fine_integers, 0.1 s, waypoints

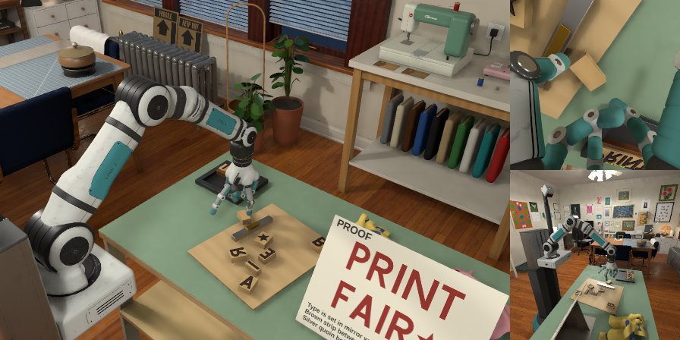R 665 -14 76, 0 0 -100, 48 88 0, 57, tips 0 -58 147, 111 -36 129, 16 21 147, -15 21 147, 19 6 112. Base. Camera -299 -827 1044, 65 52 -56, 63 -78 1
66502,-1414,7564,7848,30418,-58,5745,0,-5754,14704,11148,-3646,12926,1552,2133,14691,-1535,2130,14653,1948,640,11227,0,0,0

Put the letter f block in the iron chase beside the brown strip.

66573,-1388,7466,7848,30419,-52,4959,0,-5762,14700,11114,-3606,12965,1152,1633,14691,-1235,1630,14653,2157,667,10470,5,46,0
